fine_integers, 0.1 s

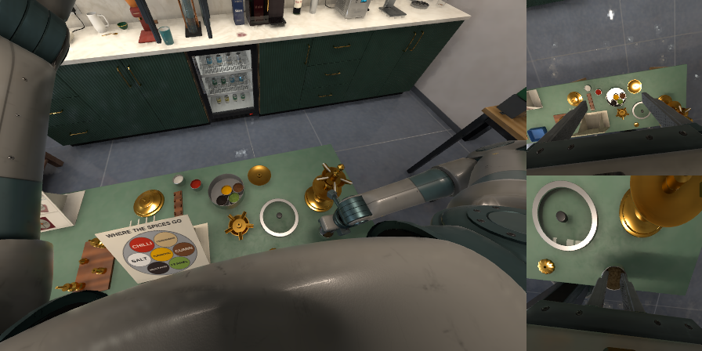R 228 -309 117, 0 0 -100, -1 -100 0, 28. L 733 77 639, 0 0 -100, 0 -100 0, 128. Base. Head -12 60. Camera 121 -16 864, 49 -10 -87, -21 -98 0
22782,-30922,11680,31380,-160,11,2774,73323,7691,63890,-31391,-18,38,12800,0,0,0,-2107,10452

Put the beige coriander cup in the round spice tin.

24374,-24570,13495,31369,-1119,-10,3342,73330,7680,63897,-31389,-17,49,12800,10,-7,-1,-2106,10445
